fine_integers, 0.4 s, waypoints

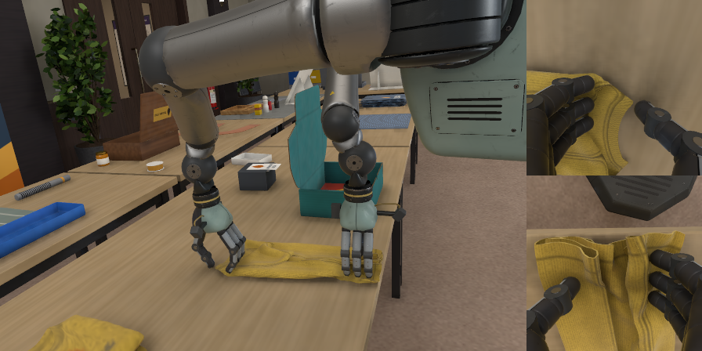R 292 -81 21, -1 2 -100, -30 95 2, 68, tips 0 -43 145, 23 42 146, 0 42 147, -23 42 146. L 572 68 22, -8 -3 -100, 95 31 -9, 39, tips 0 29 145, 23 -28 147, 0 -28 147, -23 -28 146. Base. Camera -31 655 480, 58 -76 -30, -80 -59 -9
29196,-8135,2053,4791,-31004,-317,6811,0,-4344,14465,2303,4243,14646,0,4237,14686,-2303,4200,14639,57222,6795,2210,-18185,-24965,1145,3925,0,2935,14455,2303,-2768,14651,0,-2760,14652,-2303,-2776,14635,0,0,0

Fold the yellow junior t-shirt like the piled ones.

29196,-7366,1976,4795,-30983,-308,10781,0,-6718,14385,2303,5595,14652,0,5775,14636,-2303,6430,14564,57245,6803,2193,-18186,-24968,1151,3946,0,2978,14464,2303,-2687,14653,0,-2680,14654,-2303,-2757,14636,4,-7,-2
